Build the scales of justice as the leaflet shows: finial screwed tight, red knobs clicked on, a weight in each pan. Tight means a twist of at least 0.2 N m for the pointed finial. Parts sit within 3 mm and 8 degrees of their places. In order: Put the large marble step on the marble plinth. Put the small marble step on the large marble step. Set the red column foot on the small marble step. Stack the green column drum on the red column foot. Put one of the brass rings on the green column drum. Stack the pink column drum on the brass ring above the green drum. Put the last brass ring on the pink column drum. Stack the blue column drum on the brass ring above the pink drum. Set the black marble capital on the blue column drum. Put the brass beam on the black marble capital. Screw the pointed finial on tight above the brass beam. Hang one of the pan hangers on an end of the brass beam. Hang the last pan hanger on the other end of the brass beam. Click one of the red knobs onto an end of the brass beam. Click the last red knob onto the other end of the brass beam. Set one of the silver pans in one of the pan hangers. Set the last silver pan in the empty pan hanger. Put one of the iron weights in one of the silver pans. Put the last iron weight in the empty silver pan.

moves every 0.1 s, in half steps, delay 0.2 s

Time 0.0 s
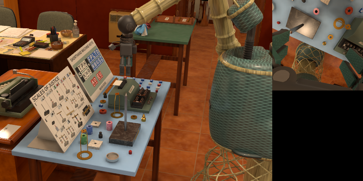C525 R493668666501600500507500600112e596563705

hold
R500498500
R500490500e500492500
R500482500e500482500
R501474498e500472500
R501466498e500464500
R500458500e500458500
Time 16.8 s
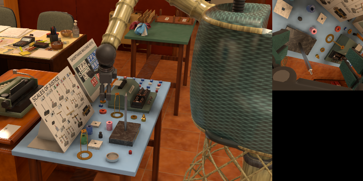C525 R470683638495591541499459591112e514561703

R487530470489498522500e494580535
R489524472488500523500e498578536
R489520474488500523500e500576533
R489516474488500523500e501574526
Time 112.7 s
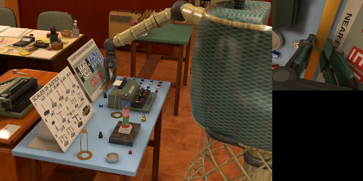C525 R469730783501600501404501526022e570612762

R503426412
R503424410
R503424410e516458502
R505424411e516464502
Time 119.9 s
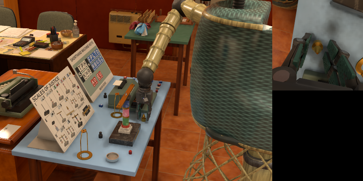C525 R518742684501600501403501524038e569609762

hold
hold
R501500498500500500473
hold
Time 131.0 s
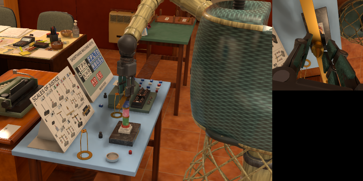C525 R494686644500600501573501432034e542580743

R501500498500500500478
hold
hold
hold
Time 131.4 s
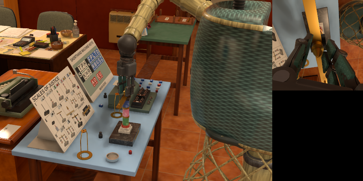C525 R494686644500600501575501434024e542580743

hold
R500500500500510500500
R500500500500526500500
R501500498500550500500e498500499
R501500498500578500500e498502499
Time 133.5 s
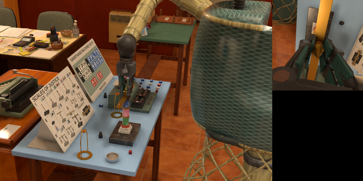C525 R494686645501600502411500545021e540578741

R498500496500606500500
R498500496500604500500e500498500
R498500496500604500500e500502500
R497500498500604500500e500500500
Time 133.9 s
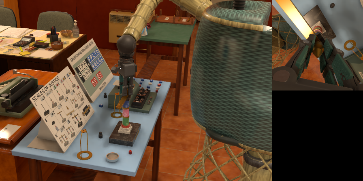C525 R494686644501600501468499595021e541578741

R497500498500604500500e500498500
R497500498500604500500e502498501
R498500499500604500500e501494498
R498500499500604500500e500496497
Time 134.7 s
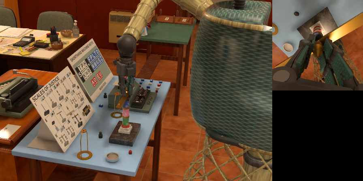C525 R494686644501600500594499533021e541577741

R500500500500532500500
hold
hold
hold
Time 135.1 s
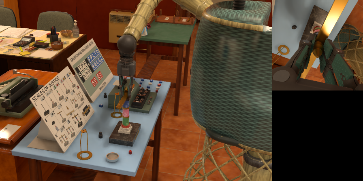C525 R494686644500600500599500488021e541577741

hold
R500500500500500500514
R500500500500500500512
hold
hold
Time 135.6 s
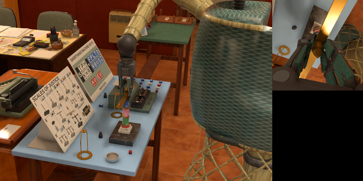C525 R494686644500600500599500488034e541577741

R500500497500496500500
R500500497500482500500
R500500500500460500500e498506499
R500500500500430500500e500506503
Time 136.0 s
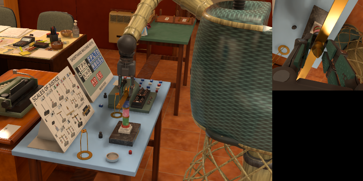C525 R494686644500600500600500494033e541576741

R500500500500406500500e497506498
R498498499500398500500e497506498
R500498497500396500500e498504499
R500500497500396500500e499502502
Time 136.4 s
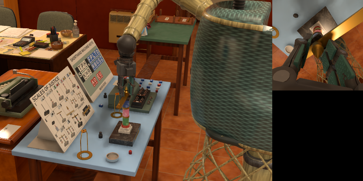C525 R494686644501600500589499545033e541577741

R500500500500396500500e497502498
R500500500500396500500e497502498
R500500497500396500500e499502502
R500500497500396500500e499504502
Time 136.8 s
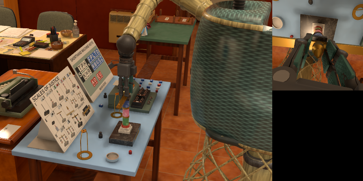C525 R494686644502600501532499595033e541578741

R500500500500396500500
R500498500500396500500e498500499
R501498498500396500500e500504503
R501500498500396500500e500504503
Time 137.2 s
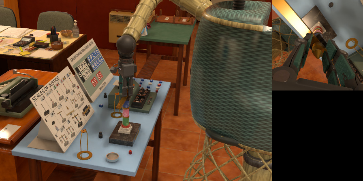C525 R493686644502600501457499590033e540578741

R500500500500396500500e500502500
R500500500500396500500e500500500
R501500498500396500500e502502504
R501498498500396500500
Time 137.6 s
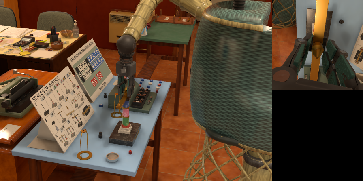C525 R494686644501600502406500534033e540579741

R501500498500394500500e500500500
R500500500500394500500e502504504
R500500500500396500500e504504505
R500498500500396500500
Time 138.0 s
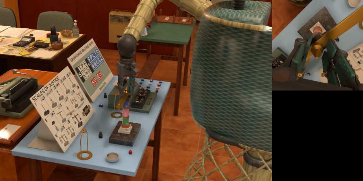C525 R494686644500600502409501458033e540579741

R501500498500396500500e502502501
R500498500500396500500
R500500500498396499500e504506505
R500500500498396499500e504506505
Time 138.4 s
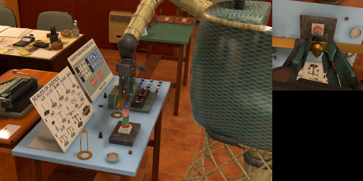C525 R494686644500600502465502406033e541579742

R500500500500396500500e502502501
R500500500500398500500e502502501
R498498499500412500500
R498500499500432500500e502502504
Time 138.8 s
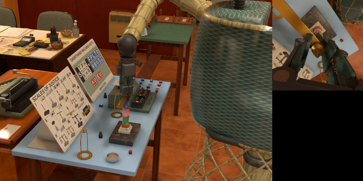C525 R494686644500600501541501409033e541580742

R500500500500460500500
hold
hold
hold
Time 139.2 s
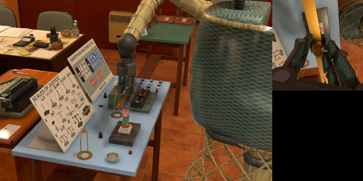C525 R494686644500600501575500434033e542580743

R498500499500500500478
hold
hold
hold
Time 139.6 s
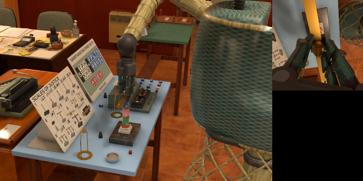C525 R494686644500600501575500434022e542580743

R501500498500508500500
R501500498500522500500
R501500498500544500500e502500504
R501500498500572500500e502502504
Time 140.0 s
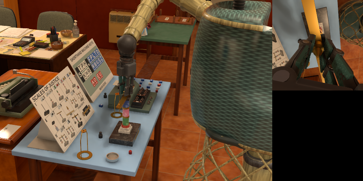C525 R494686644500600501572500430021e542580742

R501500498500592500500e500500500
R501500498500602500500e498498499
R501500498500604500500e498500499
R502500497500604500500e498500499
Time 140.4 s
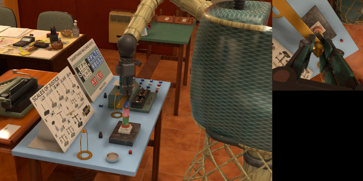C525 R494686644500600501514501401021e542580742

R502500497500604500500e496500495
R502500497500604500500e496496495
R502500497500604500500e496498495
R501500496500606500500e497502498
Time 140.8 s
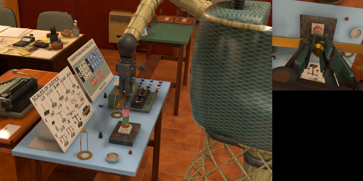C525 R494686645500600501449501414021e541580742

R501500496500606500500e495502496
R501500496500604500500e495500496
R501500496501604498500e495500496
R501500496500604500500
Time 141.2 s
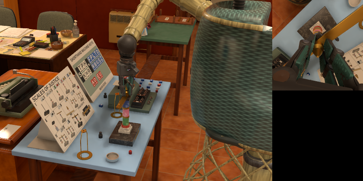C525 R494686645500600502403500475021e541579742

R499500494500604500500e497498498
R499500494500604500500e499502502
R498500496500604500500e498502499
R498500496500606500500e498500499
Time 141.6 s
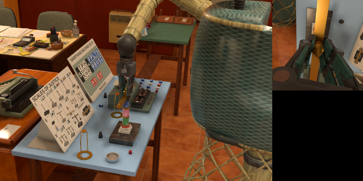C525 R494686645501600502413500550021e541579741

R498500496500606500500
R498500496500604500500e500498500
R498500496500604500500e500502500
R497500498500604500500e502500501
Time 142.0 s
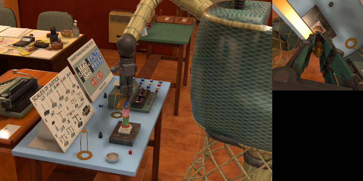C525 R494686644502600502474499596021e540578741

R497500498500604500500e500498500
R497500498500606500500e500498500
R498500499502606501500e500496500
R498500499502604501500
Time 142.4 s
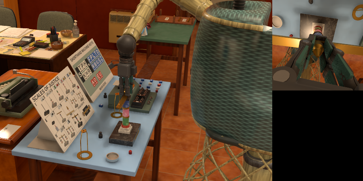C525 R494686644502600501549499587021e541578741

R498500499500604500500e501496498
R498500499500602500500e502502501
R498500499500586500500
R498500499500566500500e500498500
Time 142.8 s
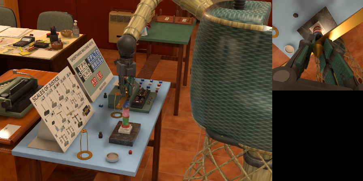C525 R494686644501600500596499528021e541577741

R498500499500538500500
hold
hold
hold
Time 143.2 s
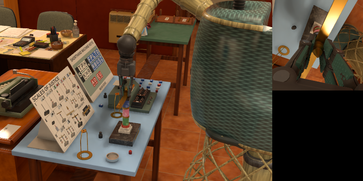C525 R494686644501600500599499488021e541577741

R500500500500498500515
R500500500500498500512
R500500500500500500500
hold
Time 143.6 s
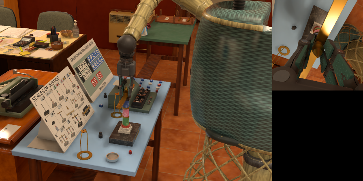C525 R494686644501600500599499488033e541577741

R501500498500492500500
R501500498500478500500
R498500499500452500500e499504502
R498500499500422500500
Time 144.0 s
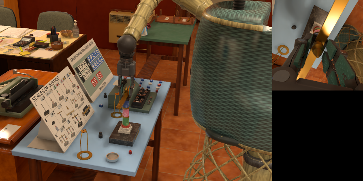C525 R494686644501600500600499492033e541577741

R500500500500402500500e498504499
R501498498500396500500e502506504
R501498498500396500500
R498500499500396500500e499502502
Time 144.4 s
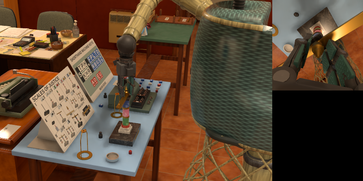C525 R494686644501600500582499558033e541578741

R498500499500396500500e499506502
R500500497500396500500e497506500
R501498498500396500500
R501500498500396500500e498502499
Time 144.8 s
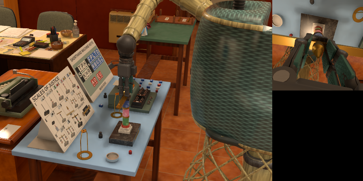C525 R493686644501600501527499596033e541578741

R500500500500396500500e500504500
R500500500500396500500e500504500
R500498500500396500500e500502500
R501500498500396500500e500504503
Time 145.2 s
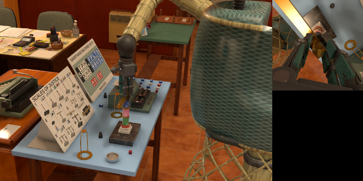C525 R494686644501600501444500583033e541579741

R501500498500396500500e498500499
R501500498500396500500e500500500
R500498500500396500500e502502501
R500498500500396500500e502502501
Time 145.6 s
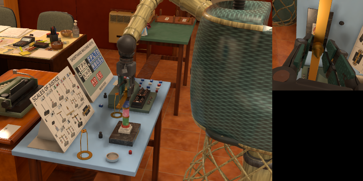C525 R494686644501600502404500529033e540579741

R500500500500394500500e500498500
R501500498500394500500e502502504
R501500498500396500500
R500500500500396500500e502500501
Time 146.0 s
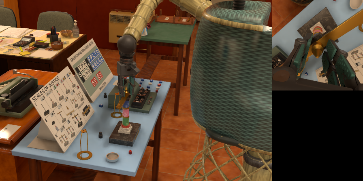C525 R494686644500600502412501453033e541579742

R500498500500396500500e504504505
R500498500500396500500
R500500500500396500500e502502501
R498500499500396500500
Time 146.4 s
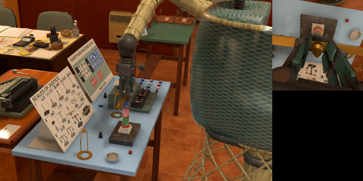C525 R494686644500600502470502405033e541580742

R500500500498396499500e505508506
R500498500500402500500
R500500500500418500500e500504500
R498500499500440500500
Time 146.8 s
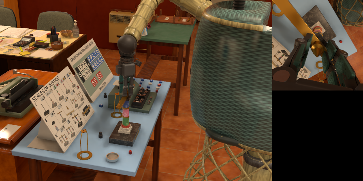C525 R494686644500600501545501411033e542580742

R498500499500468500500
hold
hold
hold
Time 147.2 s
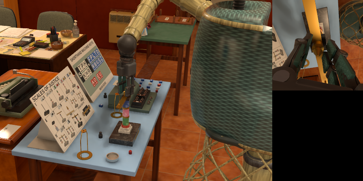C525 R494686644500600501574501433033e542580742

hold
R501500498500500500478
hold
hold
hold
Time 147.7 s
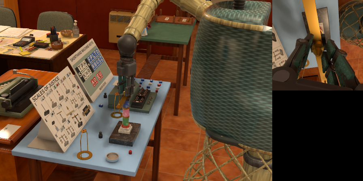C525 R494686644500600501574501433023e542580742

R500500500500506500500
R500500500500518500500
R500500500500540500500e502504504
R501500498500570500500
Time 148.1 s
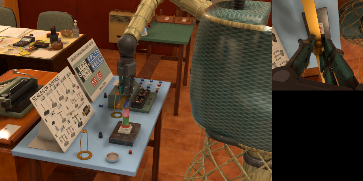C525 R494686644500600501572501431021e542580742

R501500498500592500500e498500499
R501500498500602500500e498502499
R501500498500604500500e498502499
R501500498500604500500e498500499
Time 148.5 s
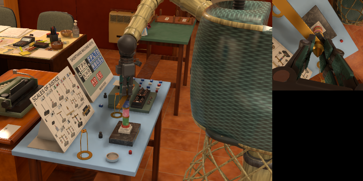C525 R494686644500600501525501403021e542579742

R502500497500604500500e497500498
R502500497500604500500e497498498
R502500497500604500500e498498499
R501500496500604500500e497500498
